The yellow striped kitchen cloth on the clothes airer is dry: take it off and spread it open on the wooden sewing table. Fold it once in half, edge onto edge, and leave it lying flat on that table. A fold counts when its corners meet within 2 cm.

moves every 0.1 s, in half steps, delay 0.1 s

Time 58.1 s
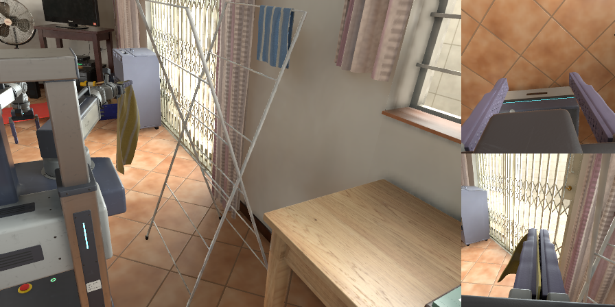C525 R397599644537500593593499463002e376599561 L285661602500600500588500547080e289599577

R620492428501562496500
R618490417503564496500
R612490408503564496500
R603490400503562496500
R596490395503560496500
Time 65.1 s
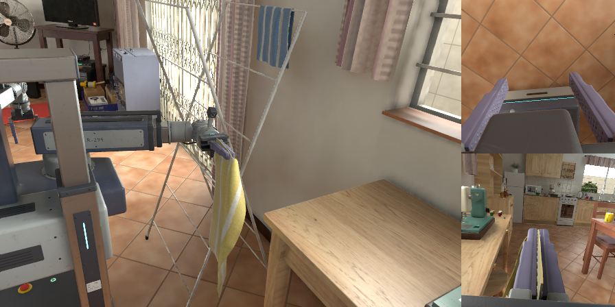C525 R508592448537489408407500463002e460599500 L285661602500600500588500547080e289599577

R500496500 L500498500
R500490500e500492500 L500492500e500492500
R498480500e498484500 L500482500e500484500
R498470500e498472500 L498470500e500472500
R498460500e498462500 L498460500e500462500
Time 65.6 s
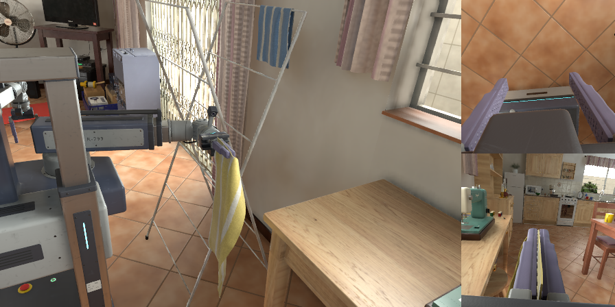C525 R508590448537489408407500463002e460596500 L285659602500600500588500547080e289596577

R498450500e498456500 L498452500e500456500
R498442500e498452500 L498444500e500452500
R498434500e498450498 L498436500e500450500
R498436500e498452498 L498436500e500452500
R498442500e498452500 L500438500e500452500
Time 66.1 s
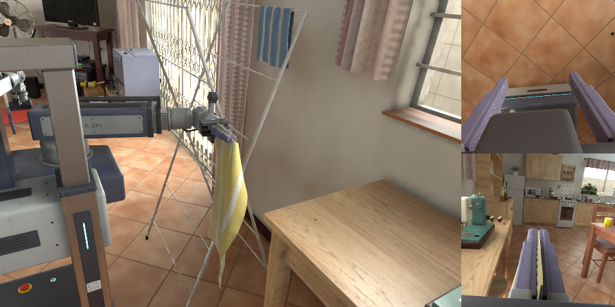C525 R508577448537487408407500463002e460584500 L285648602500600500588500547080e289584577

R498442500e498452500 L500436500e500452500
R498444500e498452500 L500436500e500452500
R498444500e498452500 L498438500e500452500
R498444500e498452500 L498436500e500452500
R498444500e498452500 L498438500e500452500
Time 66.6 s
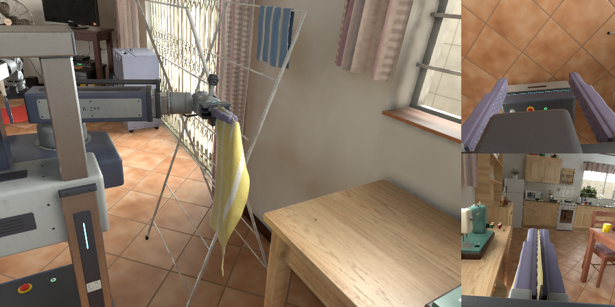C525 R508565448537487408407500463002e460571500 L285635602500600500588500547080e289571577

R498444500e498452500 L498438500e500452500
R498444500e498452500 L498438500e500452500
R498442500e498452500 L498436500e500452500
R498444500e498452500 L500436500e500452500
R498446500e498452500 L500438500e500452500
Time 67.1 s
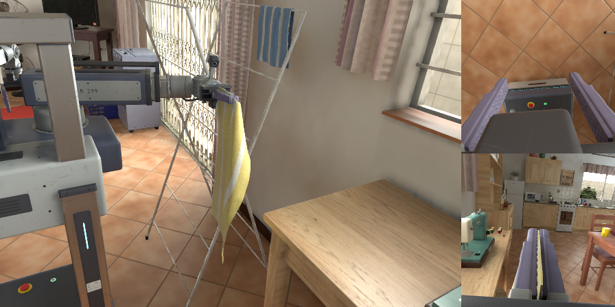C525 R508552448537487408407500463002e460559500 L285623602500600500588500547080e289559577

R498444500e498452500 L500438500e500452500
R498444502e498450500 L498438500e500450500
R498444502e498452500 L498438500e500452500
R498444500e498452500 L498438500e500452500
R498444500e498452498 L498438500e500452500
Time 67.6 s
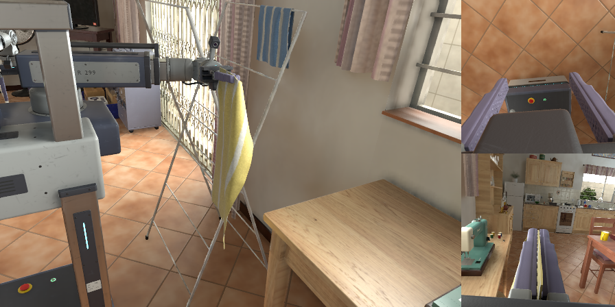C525 R508540448537487408407500463002e460546500 L285610602500600500588500547080e289546577

R498446500e498452500 L498440502e500452500
R498452500e498452500 L498446502e500452500
R498462500e498458500 L498456500e500458500
R498474500e498472500 L498470500e500472498
R498486500
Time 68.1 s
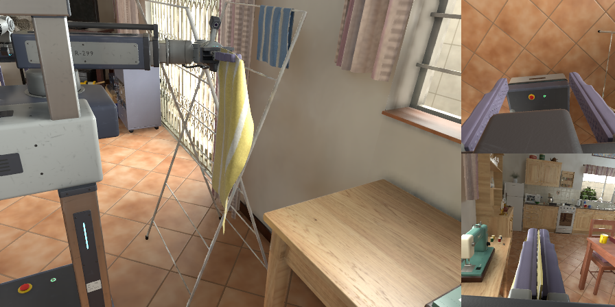C525 R508529448537489408407500463002e460535500 L285598602500600500588500547080e289535577

hold
hold
hold
hold
hold
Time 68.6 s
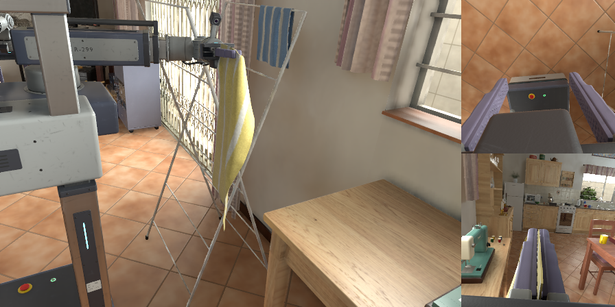C525 R508528448537489408407500463002e460535500 L285598602500600500588500547080e289535577

R519496505500498502500
R545496512497496506500
R578494520497496508500
R599494525494494509500
R611494528494492509500
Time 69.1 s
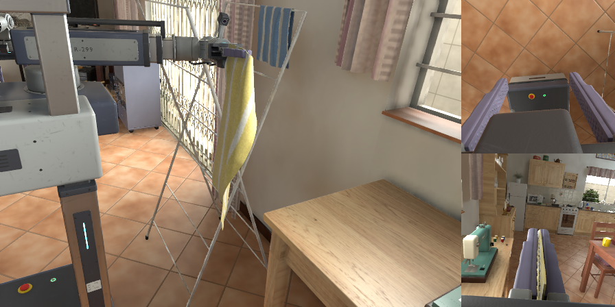C525 R518528450539488409408496461002e472535502 L285598602500600500588500547080e289535577

R611492528494492509500
R611492528495492507500
R611492529495492507500
R613492530495492507500
R611492529495492507500
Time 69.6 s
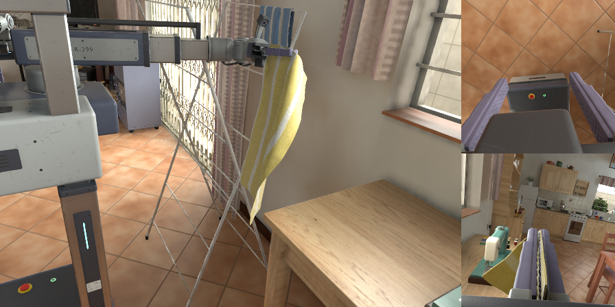C525 R547527457546486412411488456002e496535508 L285598602500600500588500547080e289535577

R611492529495490507500
R611494529495490507500
R612494532495490505500
R610494531495492505500
R610492531495490503500
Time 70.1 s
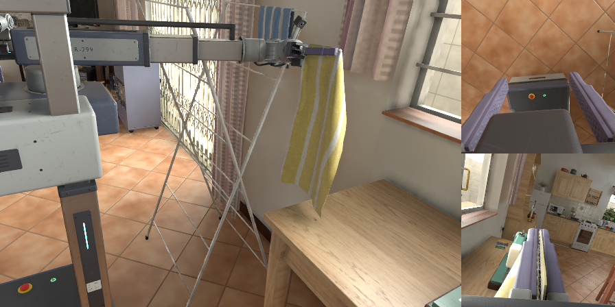C525 R575526465553485416415481450002e520535513 L285598602500600500588500547080e289535577

R610492531495490503500
R610494531495490503500
R608494531495490503500
R602494530497490504500
R592494528498492502500
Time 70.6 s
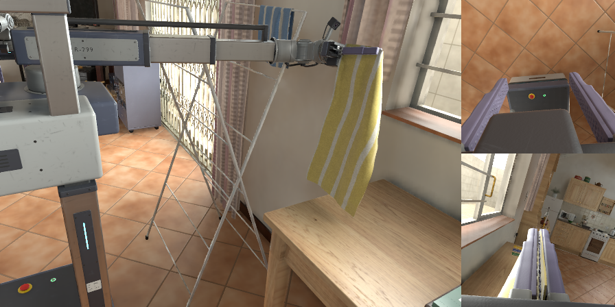C525 R603526473559484421420477445002e543535517 L285598602500600500588500547080e289535577

R577494524498494502500
R560494519498494502500
R538494513
R521494508
R508496503500498500500 L498498500
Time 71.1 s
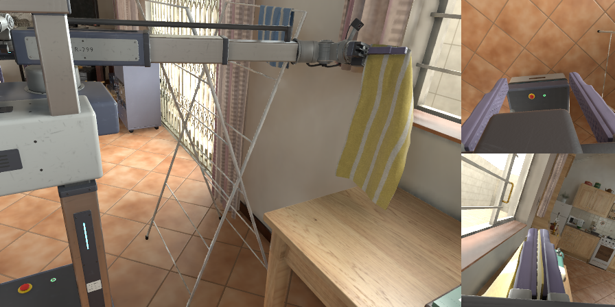C525 R619525478563483424423475442002e555535520 L285598602500600500588500547080e289535577

hold
R498496500
hold
hold
hold
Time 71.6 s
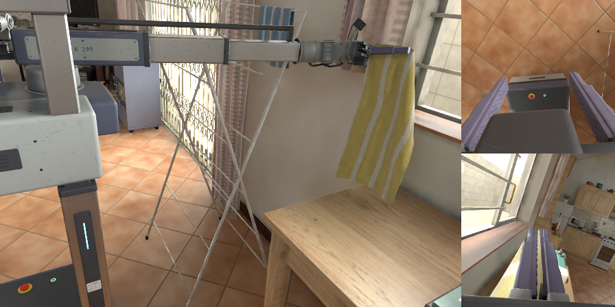C525 R620525478563483424423475441002e555535520 L285598602500600500588500547080e289535577

hold
R494494501
hold
hold
hold
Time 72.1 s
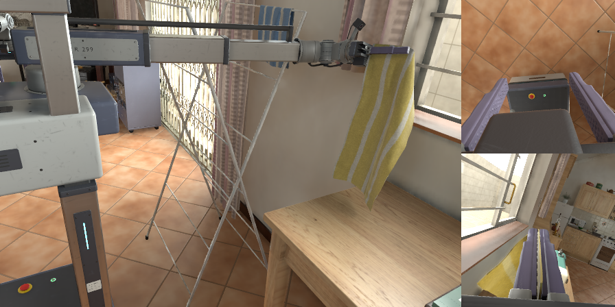C525 R619525478563483424423475441002e555535520 L285598602500600500588500547080e289535577

hold
hold
hold
hold
hold
